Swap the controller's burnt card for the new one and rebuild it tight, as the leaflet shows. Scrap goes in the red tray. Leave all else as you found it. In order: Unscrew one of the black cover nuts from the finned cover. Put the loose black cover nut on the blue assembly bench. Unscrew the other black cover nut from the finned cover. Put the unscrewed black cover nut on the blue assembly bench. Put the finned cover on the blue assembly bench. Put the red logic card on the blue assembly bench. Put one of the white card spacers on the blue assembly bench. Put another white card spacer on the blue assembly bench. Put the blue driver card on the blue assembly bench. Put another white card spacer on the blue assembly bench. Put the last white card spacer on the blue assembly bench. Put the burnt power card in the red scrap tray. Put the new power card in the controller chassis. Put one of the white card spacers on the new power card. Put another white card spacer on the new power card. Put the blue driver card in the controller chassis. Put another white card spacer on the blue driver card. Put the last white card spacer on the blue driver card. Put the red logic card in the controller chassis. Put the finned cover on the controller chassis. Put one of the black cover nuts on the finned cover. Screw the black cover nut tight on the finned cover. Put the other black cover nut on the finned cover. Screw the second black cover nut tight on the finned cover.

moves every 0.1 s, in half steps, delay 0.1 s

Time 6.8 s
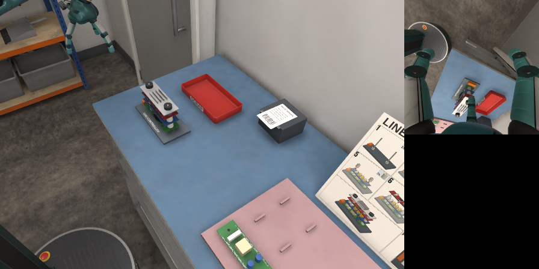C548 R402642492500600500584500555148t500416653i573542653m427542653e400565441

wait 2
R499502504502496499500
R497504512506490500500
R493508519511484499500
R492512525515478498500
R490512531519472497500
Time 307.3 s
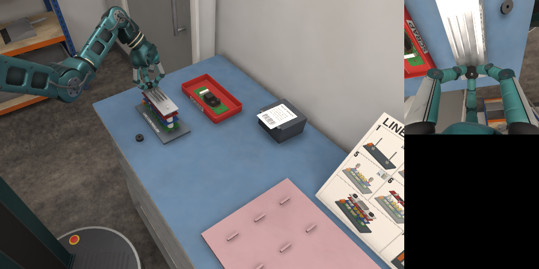C548 R454664462500600500401500516021t500481651i517510651m485509651e410618404

R498498501500556500500t500522488i473484481m525485483
R498498501500554500500t500523486i472483479m526485481
R498498501500534500500t500523487i472483480
Ri472483480
hold
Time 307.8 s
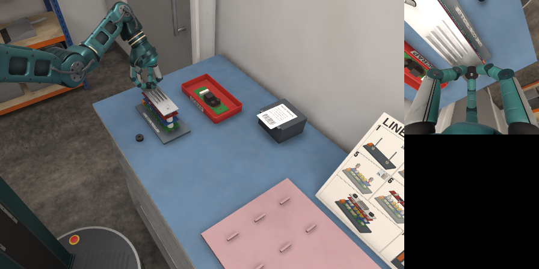C548 R454664461500600500416501554020t500481651i516509651m485509651e413611410

hold
Rt500512494i485491491m515491492
Rt500499500i500500501m501500500
Ri501500500m499500500
Rt500499500i501501500
Rt500499499i501501499m499501499
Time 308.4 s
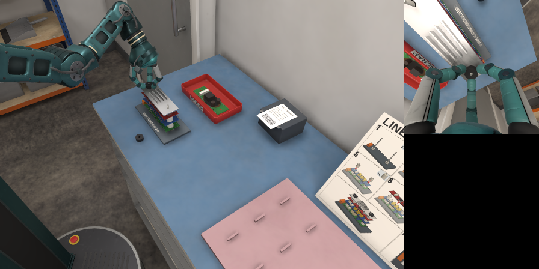C548 R454664461500600500416500554025t500479652i518510652m483510651e413611411

Rt500499499i502501499m498501499
Rm498501500
Rt500499500
R500500500500480500500
R500500500500442500500
R499502498500416500500
R499500498500408500500
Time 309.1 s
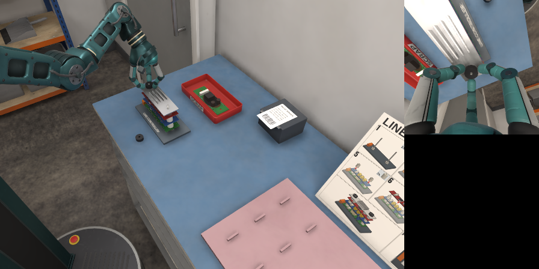C548 R454664462500600500407500537029t500476651i520511651m481511651e412614408

R501500497500406500500t500499501i502501501m498501501
R501500497500406500500t500498501m497502501
R502500499500408500500i502501501
R500500500502408499500i502501501
R502500499502432499500
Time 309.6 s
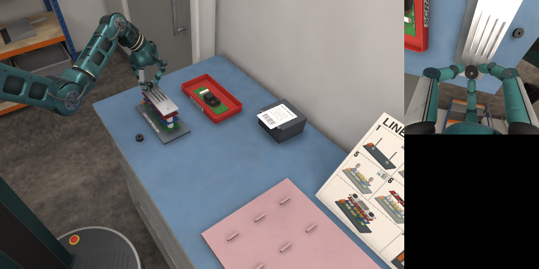C548 R454664462500600499412500453033t500475652i521512652m479512652e410624397

R501500497502474499500m499501501
R499500498500502500500t500499500
hold
R501500502500504500500
hold
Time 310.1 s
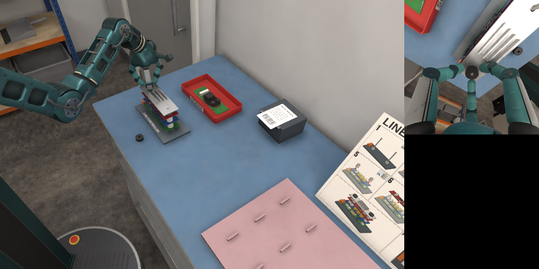C548 R454664462501600500428501431036t500474652i523513652m477513653e411626394

hold
Rt500505500i495497500m505497499
Rt500510500i491495500m510494499
Rt500511501i491495500m510495500
Rt500504498i492496496m507496497
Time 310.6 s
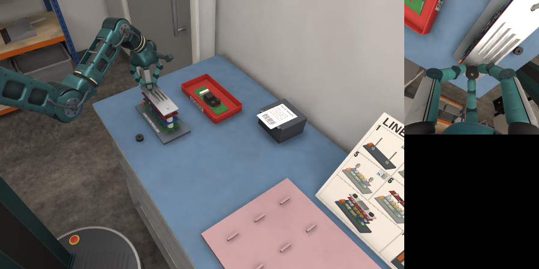C548 R454664462501600500427501432025t500480652i519511653m482510653e411626394

Rt500511493i481489488m517490489
R500502500t500520486i471483478m528484478
R500500500500514500500t500522486i470483478m529484478
R500498500500540500500t500521487m528484479
R500496500500558500500t500521488i472484480m527484480
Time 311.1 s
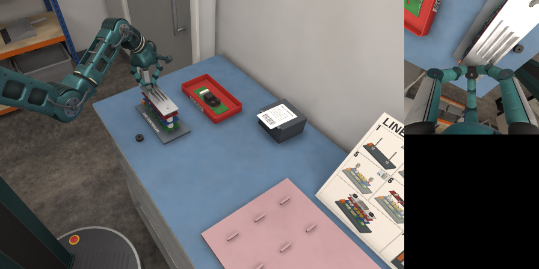C548 R454664461500600500422500438020t500482651i516509651m485509651e410626394

R500496500500564500500
R500496500500556500500
R499500498500482500500
hold
hold
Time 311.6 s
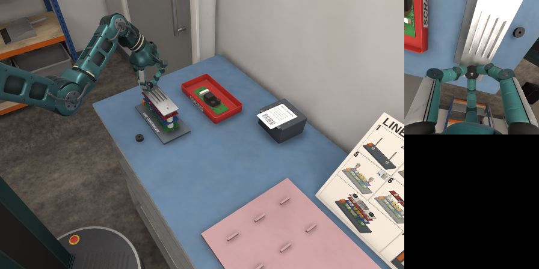C548 R454664462500600500410500456020t500481651i516509651m485509651e410624398

hold
hold
R500498500500524500500
R500498500500548500500i473483480m526484481
R502498499500560500500
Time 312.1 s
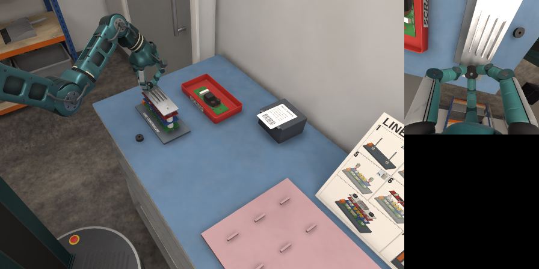C548 R453664462500600500406500466020t500481651i516509651m485509650e410624397

R499498498500558500500i473483480m526484481
R499498498500536500500i472482480m525484481
R499498496500514500500i472482480m525484482
Ri472482479m524485482
Ri472482479m524485482
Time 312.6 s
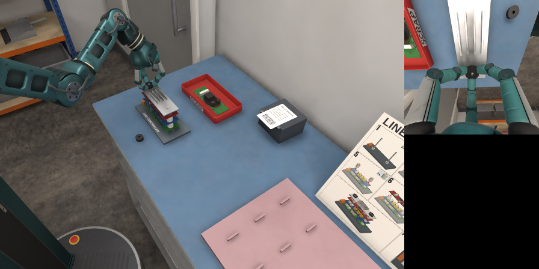C548 R454664462500600500400500498020t500482650i517510651m486508650e410620402

Rt500516492i478486486m519488488
Rt500506497i492495496m507496496
Rt500499500i500500501m499500500
R499498496t500499500i501500500
Rt500498500i501501500m499501500
Ri502501499m499501499
Rt500495500i505503500m495503500
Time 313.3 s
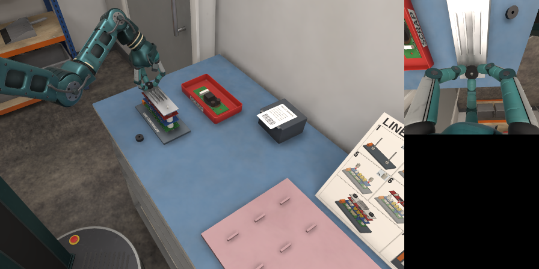C548 R454664462500600500400500498025t500479651i519511652m483510651e410620402

Rt500493501m493504501
Rt500493501i504502501m493504501
Rt500497501m496502501
R500494500
R500472500i501501500
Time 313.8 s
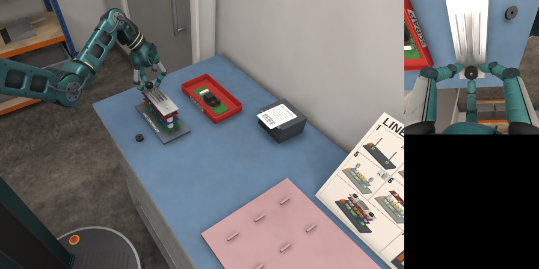C548 R454664461500600500400500498039t500471652i524514652m476514652e410620402

R498452492
R492454456
R485472415500498500500
R480494387
R477514379498498501500
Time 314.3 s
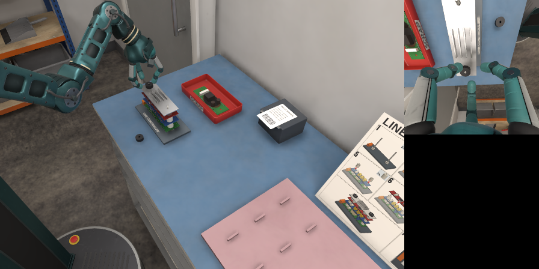C548 R452655453501600501400501498040t500471652i525514652m476514652e409624397

R480548389498496501500
R483580409
R489606434498498501500
R492612456498498501500
R495596472
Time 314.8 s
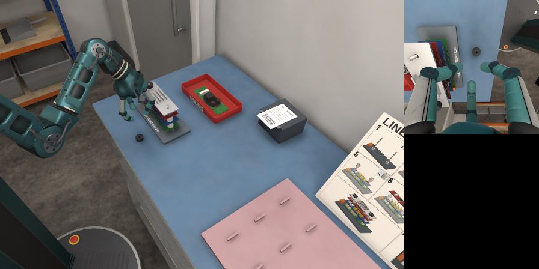C548 R447670427500600500400500495040t500471652i525514652m476514652e400638373

R497570484500498500500
R498538494
R499512498
hold
hold
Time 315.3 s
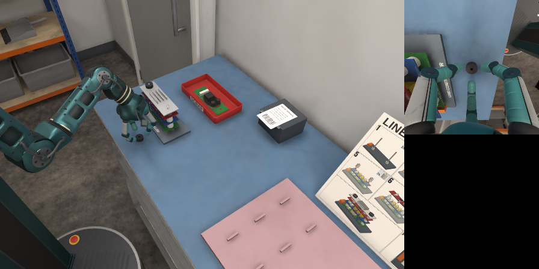C548 R446686423500600500400500494040t500471652i525514652m476514652e396640366

hold
R498512501
R499524503
R501526502
R500520500
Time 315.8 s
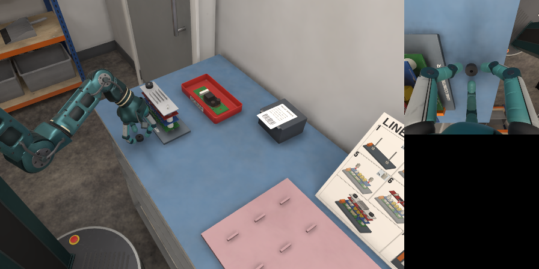C548 R446689423500600500400500494040t500471652i525514652m476514652e396640365

R500512500
R500504500
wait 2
R500500500t500505500i495497500m504498500
R500502500t500510500i491495500m509495500
Rt500511500i490494500m510494500
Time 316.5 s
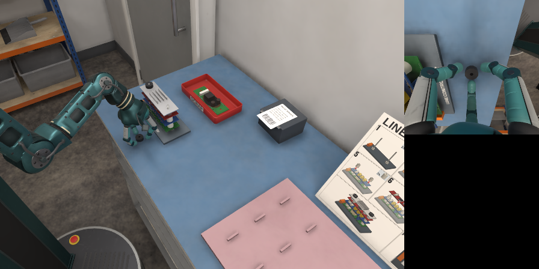C548 R446691423500600500400500494039t500472652i524514652m476514652e396640365

Rt500505500i496498500m504497500
Rt500503499i495497498m504498498
R500496500t500506496i490494494m509495494
R500474500t500510495i486492492m513493493
R503446501i487493493
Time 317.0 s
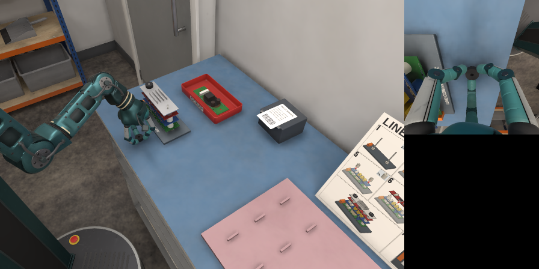C548 R446691423500600500400500494023t500481652i517510652m483510652e396640365

R520420508500494500500
R536404513501486502500t500508496
R550396519501482502500
R562398524498480501500
R573416529498474501500
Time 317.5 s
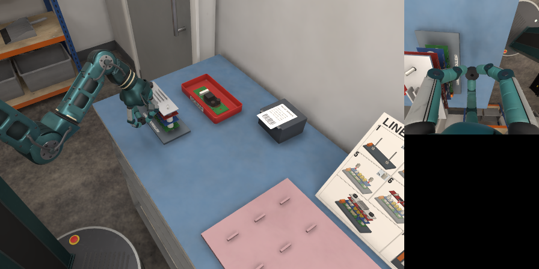C548 R453670426500600501401500486022t500481651i517510652m483510651e402638372

R575440530500470500500
R565468525500474500500
R550486517500482500500
R531494511502488499500
R517498507501492497500
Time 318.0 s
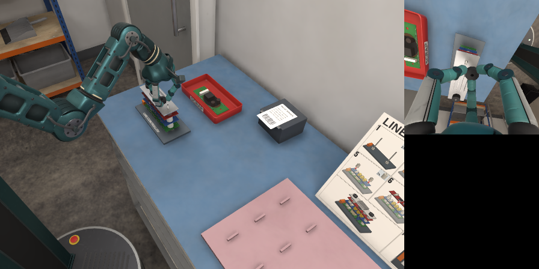C548 R470656432499600499407499464022t500481651i517510652m483510651e416630383

R508500504
hold
hold
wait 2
R500502500
R500504500
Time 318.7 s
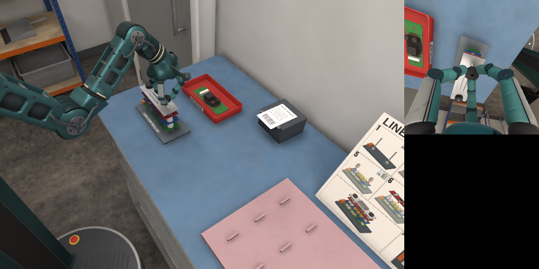C548 R473656433500600500408500461022t500481651i517510652m483510651e417629383

R500508500
R502510499
R502510499
R500510500
R500510500
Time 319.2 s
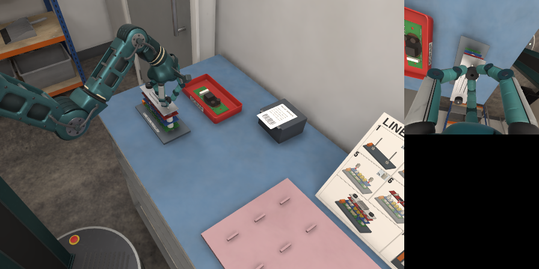C548 R473658433500600500408500461022t500481651i517510652m483510651e417629383

R500510500
R500510500
R500512500
R500512500
R498510501
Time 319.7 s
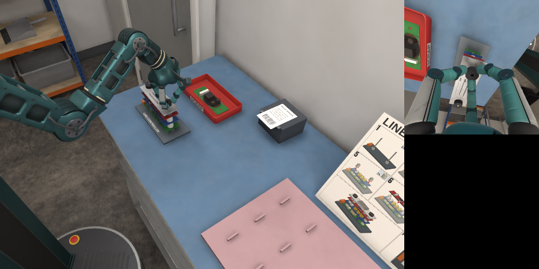C548 R473661433500600500408500461022t500481651i517510652m483510651e416630382

R497510499
R500510500
R500508500
hold
hold
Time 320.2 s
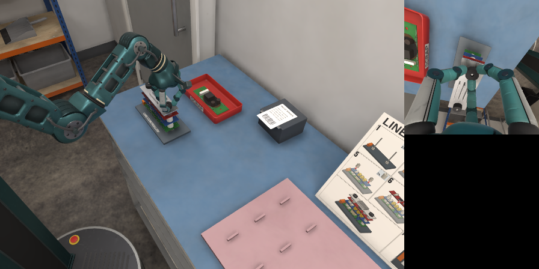C548 R473663433500600500408500461022t500481651i517510652m483510651e416631381

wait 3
Rt500504498i494496497m505497497
Rt500501500i499500500m501500500
Rt500499500i501500500m499500500
Rt500498500i501501500m499501500
Rt500498500i502501500m498501500
R500500500t500497500i502501500m497501500
Rt500494500i506503500m495503500
R501498497m495503500
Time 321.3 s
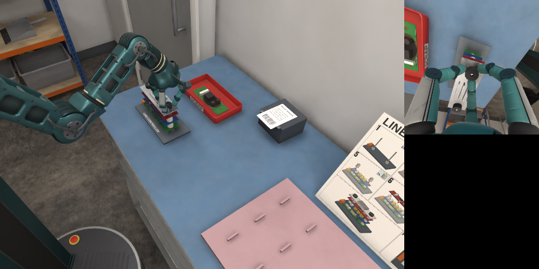C548 R473664433500600500408500461029t500477652i520511652m480511652e415631381

R505500490t500496501m496502501
R509502482t500498501
R515502487m498501501
R521500493
R523500501
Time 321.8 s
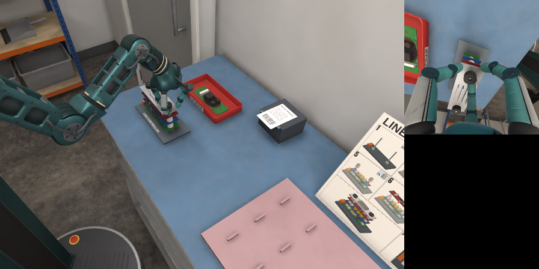C548 R475664431500600500408500461042t500472653i524514652m473516653e416631380

R521500508500500500500m504497499
R522500510m507496498
R525500506m508495497
R525500500m509495497
R523500494m510494497
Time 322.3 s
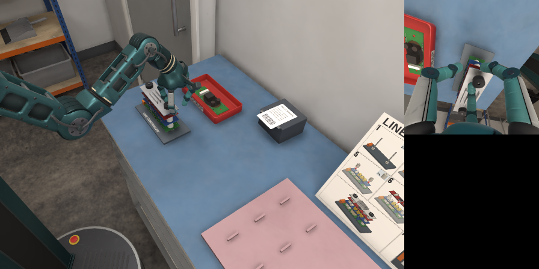C548 R480664433500600500408500461044t500472653i524514652m470517653e420629382

R521498487
R517500480m508495498
R505500477
R493500479m502499500
R484500484m499501500
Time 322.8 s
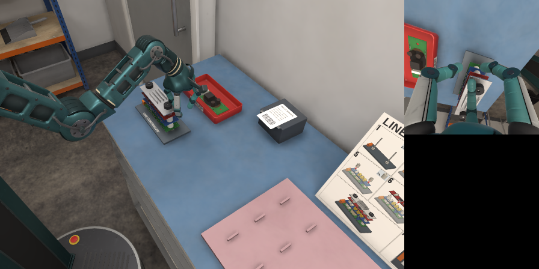C548 R484663429500600500408500461035t500472653i524514652m481511650e422628381

R479502486m496502501
R477504487m493504502
R477504487m490506504
R474506492m488507505
R473506496m486508505
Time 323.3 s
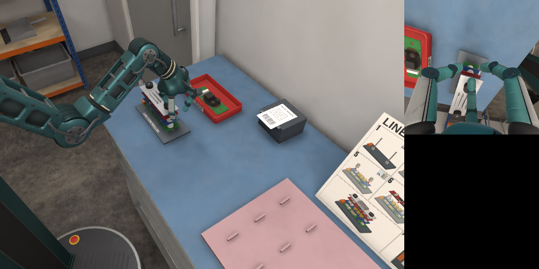C548 R480663425500600501408500461034t500472653i524514652m484509649e419631378

R472506503m485509505
R471506509m484509505
R477504518m485509504
R483504520
R495502518m503499499
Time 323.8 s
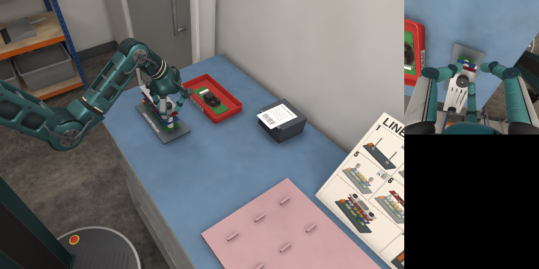C548 R474664427500600500408500461046t500472653i524514652m468519654e415633377

R507500516m506496499
R515500514m507496499
R519500513m505497499
R521500512m505497499
R521500512m506496498
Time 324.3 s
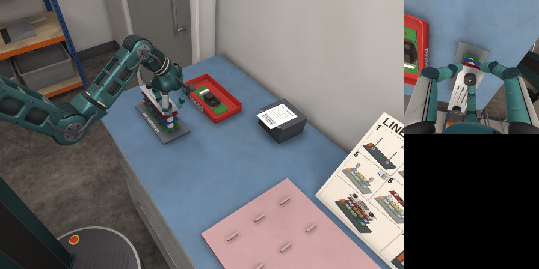C548 R476664431499600500408499461044t500471653i524514652m470517654e417631380

R524500509m508495498
R525500505m509495497
R527500500m510495497
R525500494m510494497
R523498486m509495497
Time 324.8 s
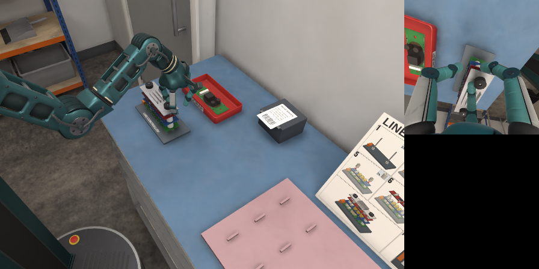C548 R481664433500600500408500461042t500471653i524514652m473515653e420628382

R517498480
R503500478
R493500479m497502501
R484500484m494503502
R480504485m492505503
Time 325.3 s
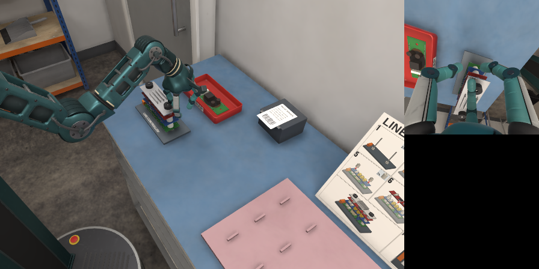C548 R484663428500600500408500461035t500471653i524514652m482511650e421629380

R479504486m491505504
R477506487m489506504
R473508490m487507505
R471508495m486508505
R470508504m485509505
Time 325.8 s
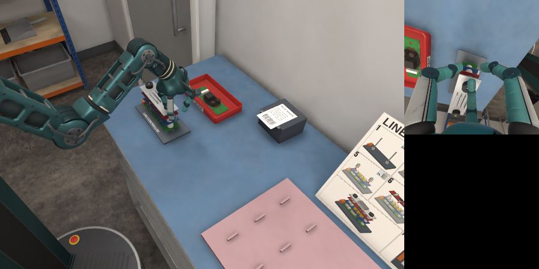C548 R479663424500600501408500461035t500472653i524514652m482511650e418631377

R471508509m484509504
R477506518m485509504
R483502520m493504501
R495500518m502499499
R507502516m505497499
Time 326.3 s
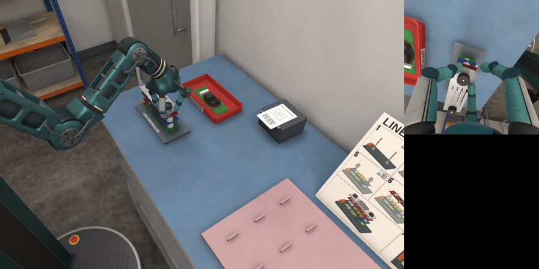C548 R473663428500600500408500461047t500472653i524514652m467519655e415633377

R515500514m506496499
R519500513m506497499
R519500513m505497499
R521500512m507496498
R522500510m508495498
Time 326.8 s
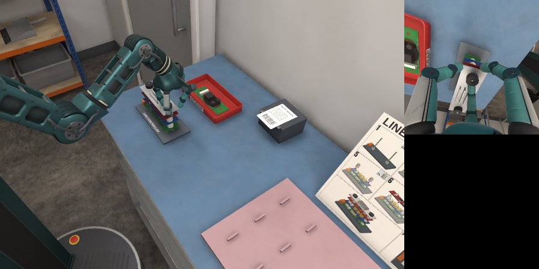C548 R477664431499600500408499461045t500471653i524514652m469518654e417630381

R525500505m509495497
R527500500m510494497
R525500494m510494497
R523498486m509495497
R517498480m507496497
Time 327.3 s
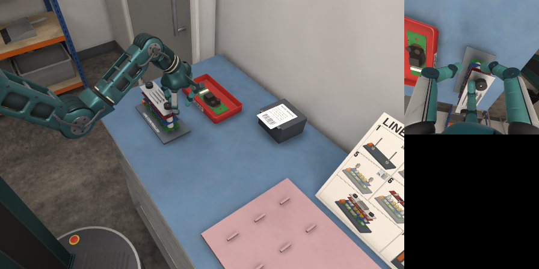C548 R483664432500600500408500461039t500471653i524514652m477513652e421628382

R503500478m502499499
R492500482m496502501
R484500484m494503502
R483502487m492504503
R485506492m491505504
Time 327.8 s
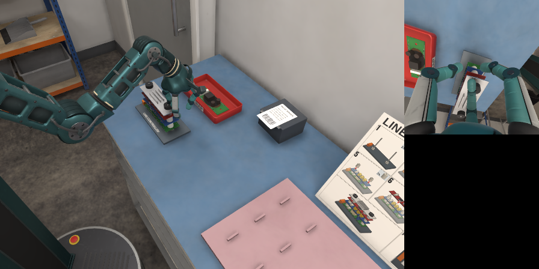C548 R483663427500600501408501461035t500471653i524514652m482511650e421629380

Rm489506504
Rm488507505
Rm486508505
Rm485509505
R487508498m484509505
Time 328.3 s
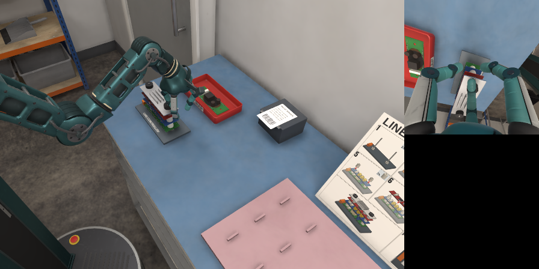C548 R482663427500600501408501462035t500472653i524514652m482511650e420630379

R480508492m483510505
R474508492m481511505
R471508495m480511505
R469508502m480512505
R470508510m480512505
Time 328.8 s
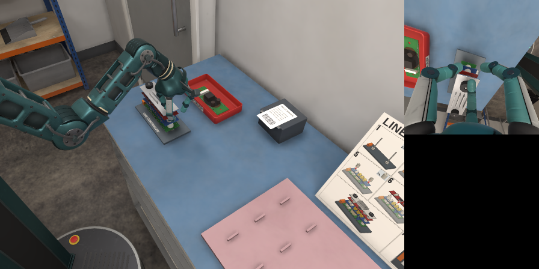C548 R478663424500600501408500461038t500472653i524514652m478513652e418631377

R475506519m483510503
R482504521m499501500
R491504518m506496498
R505502515m509495498
R515502514m509495498
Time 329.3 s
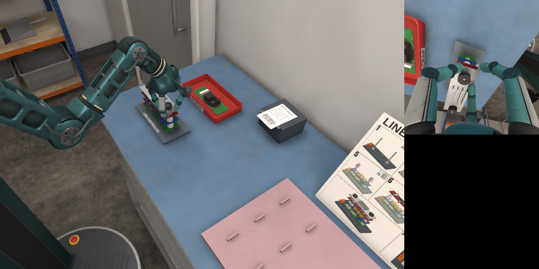C548 R473664428500600500408500461048t500471653i524514652m466520654e415632378

R520500515m508496499
R519500513m505497499
R519500513m506496499
R522500510m508495498
R523500505m509495498
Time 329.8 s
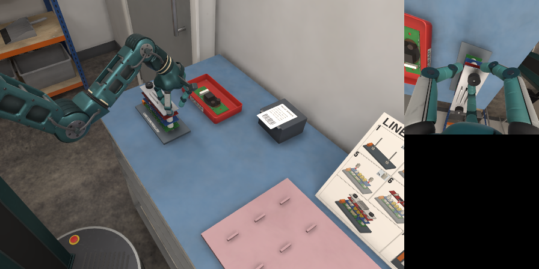C548 R477664432499600500408499461045t500471653i524514652m470518654e418630381

R526500502m510494497
R526500496m510494497
R523500488m510494497
R519498481
R508498479
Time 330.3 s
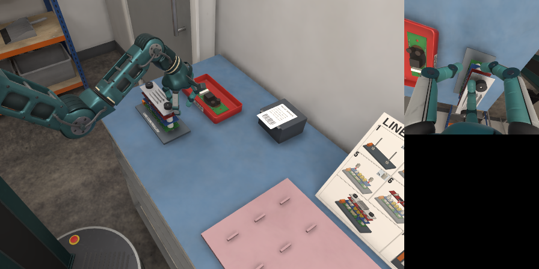C548 R483664432500600500408500461037t500471653i524514652m479512651e421628382

R498500480m497502501
R488500483m495503501
R482502485m493504502
R479504486m492505502
R477506487m490506503
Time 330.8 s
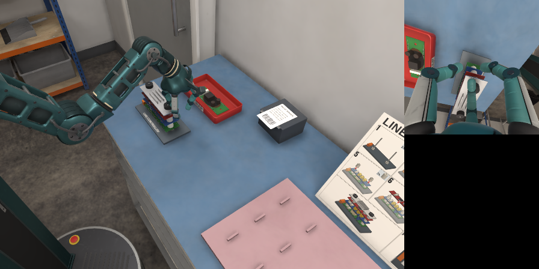C548 R483663427500600501408501461035t500471653i524514652m482510650e420629379

R475506489m488507504
R473506494m486508505
R471506501m485508505
R471506507m485509505
R476506516m485509504
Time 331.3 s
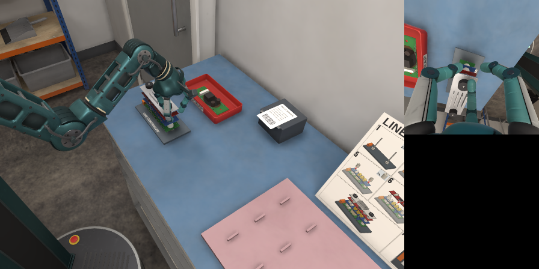C548 R476663424500600500408500461038t500472653i524514652m478513652e417632377

R482504521
R492502520m503499499
R505500515m505497499
R515500514m507496499
R519500513m505497499
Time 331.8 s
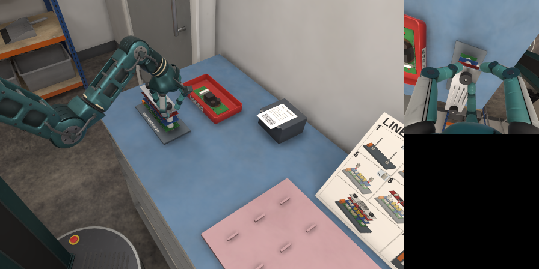C548 R474664429500600500408500461044t500471653i524514652m470517654e415632379

R519500513m505497499
R521500512m506496498
R523500512m508496498
R525500506m509495497
R525500500m510494497
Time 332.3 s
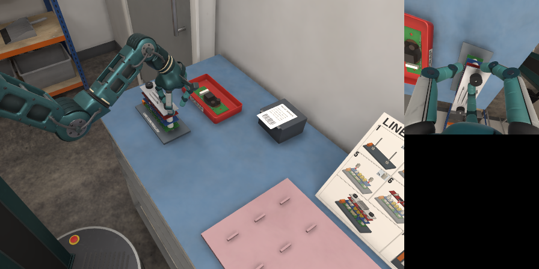C548 R478664433499600500408499461044t500471653i524514652m470517654e419629382

R526500496m510494497
R523498488m509495497
R519498481m507496497
R508500479m503498499
R496500480m497502501
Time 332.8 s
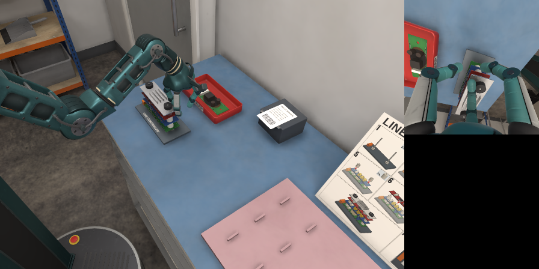C548 R484664430500600500408500461036t500471653i524514652m480511650e422628382

R486500483m495503502
R483502487m493504503
R480504485m492505503
R478506484m490506504
R475506489m489507504
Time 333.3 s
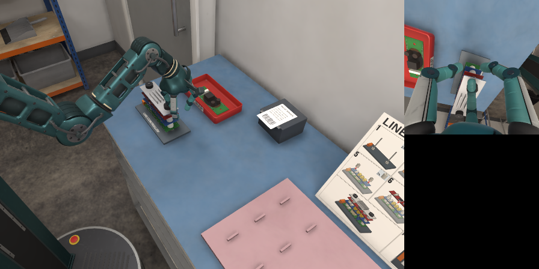C548 R482663426500600501408501461035t500471653i524514652m482511650e420630379

R473506494m487507504
R471506501m486508504
R471506507m485508504
R476506516m486508504
R482504521m490506503
